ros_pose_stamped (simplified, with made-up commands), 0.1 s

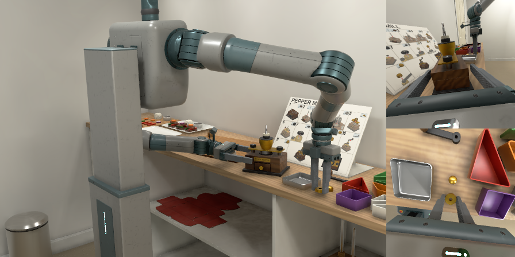R 446 -448 25, -1 0 -100, -2 -100 0, 35. L 492 -81 58, 41 -91 -9, -91 -41 -1, 124. Base. Camera -841 -1400 607, 59 78 -22, 79 -61 -3
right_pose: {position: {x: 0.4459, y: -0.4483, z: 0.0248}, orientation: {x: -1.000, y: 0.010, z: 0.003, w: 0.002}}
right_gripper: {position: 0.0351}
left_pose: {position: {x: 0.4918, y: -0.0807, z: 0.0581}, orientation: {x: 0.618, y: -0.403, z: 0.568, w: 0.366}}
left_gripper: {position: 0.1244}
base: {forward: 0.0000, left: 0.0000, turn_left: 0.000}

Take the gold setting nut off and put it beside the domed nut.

right_pose: {position: {x: 0.4454, y: -0.4482, z: 0.0172}, orientation: {x: -1.000, y: 0.010, z: 0.003, w: 0.001}}
right_gripper: {position: 0.0179}
left_pose: {position: {x: 0.4921, y: -0.0808, z: 0.0580}, orientation: {x: 0.617, y: -0.402, z: 0.568, w: 0.367}}
base: {forward: -0.0001, left: 0.0000, turn_left: 0.000}
